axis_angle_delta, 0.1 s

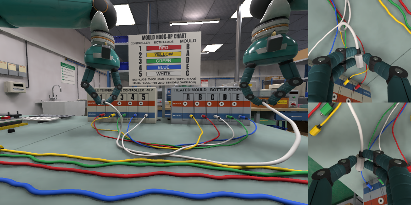R 466 -263 119, 6 -5 -100, 56 83 -1, 10, tips 0 -13 145, 12 13 146, -12 14 147. L 480 177 117, 6 6 -100, -52 85 1, 10, tips 0 14 145, 12 -12 146, -12 -14 147. Base. Camera 182 6 123, 100 6 -5, 6 -100 0

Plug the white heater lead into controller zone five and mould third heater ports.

right position: 2.1 1.6 0.0; rotation: 0.00 0.00 1.00 8.2; gripper: 0.0; thumb: 0.0 1.7 -0.8; index: 0.0 -1.2 -0.4; middle: 0.0 -1.6 -0.6
left position: 2.1 -2.2 0.0; rotation: 0.00 -0.03 -1.00 8.5; gripper: 0.0; thumb: 0.0 -1.6 -0.7; index: 0.0 1.2 -0.5; middle: 0.0 1.5 -0.6
